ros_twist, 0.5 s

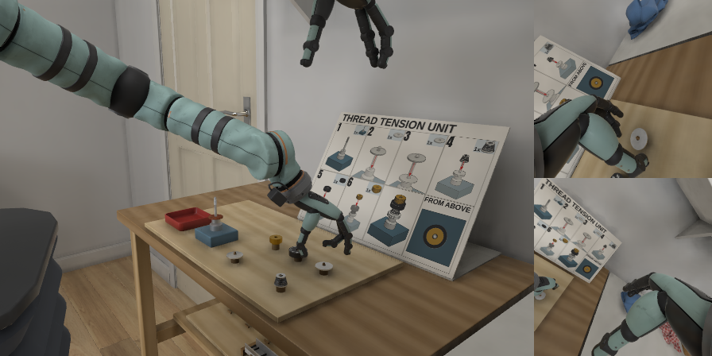R 510 37 382, 0 0 -100, 100 0 0, 81, tips 13 -10 103, 18 89 104, 3 89 105. L 571 187 56, 0 0 -100, -98 21 0, 47, tips 15 -3 103, 14 -81 104, 4 -44 89. Base. Camera 234 -437 367, 33 91 -24, 94 -35 -1

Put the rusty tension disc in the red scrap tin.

right_twist: {linear: {x: 0.000, y: 0.000, z: 0.000}, angular: {x: 0.00, y: 0.00, z: 0.00}}
right_gripper: {position: 0.081}
right_thumb: {thumb_x: 0.000, thumb_y: 0.000, thumb_z: 0.000}
right_index: {index_x: 0.000, index_y: 0.000, index_z: 0.000}
right_middle: {middle_x: 0.000, middle_y: 0.000, middle_z: 0.000}
left_twist: {linear: {x: 0.000, y: 0.000, z: 0.000}, angular: {x: 0.00, y: 0.00, z: 0.00}}
left_gripper: {position: 0.081}
left_thumb: {thumb_x: -0.005, thumb_y: 0.008, thumb_z: -0.004}
left_index: {index_x: 0.005, index_y: -0.003, index_z: -0.003}
left_middle: {middle_x: 0.004, middle_y: -0.041, middle_z: 0.002}
cmd_vel: {linear: {x: 0.000, y: 0.000}, angular: {z: 0.000}}
